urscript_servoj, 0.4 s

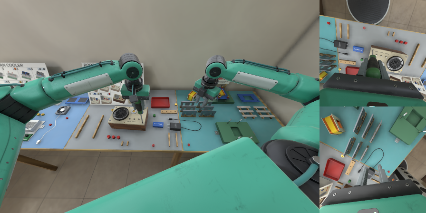R joints 78 79 -74 128 91 -94 -61, 424 -373 188, 0 0 -100, -94 -34 0, 30. L joints 89 12 -82 104 91 -98 -111, 480 -51 221, 0 1 -100, 38 93 1, 29. Torso joints 627. Base. Head -20 49. Camera 128 -29 613, 62 -23 -75, -34 -94 0
servoj([1.3582, 1.3754, -1.2953, 2.2411, 1.5823, -1.6483, -1.0564]) # right
rq_move(186) # right
servoj([1.5529, 0.2137, -1.4317, 1.8076, 1.5835, -1.7146, -1.9375]) # left
rq_move(188) # left
set_torso([0.627])
set_base([0.000, 0.000, 0.0000])
set_head([-0.3506, 0.8495])

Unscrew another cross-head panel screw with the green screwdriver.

servoj([1.3567, 1.3748, -1.2965, 2.2394, 1.5809, -1.6467, -1.0576]) # right
servoj([1.5518, 0.2207, -1.4416, 1.8133, 1.5814, -1.6903, -0.9887]) # left
rq_move(255) # left
set_base([0.000, 0.000, -0.0001])
set_head([-0.3522, 0.8493])
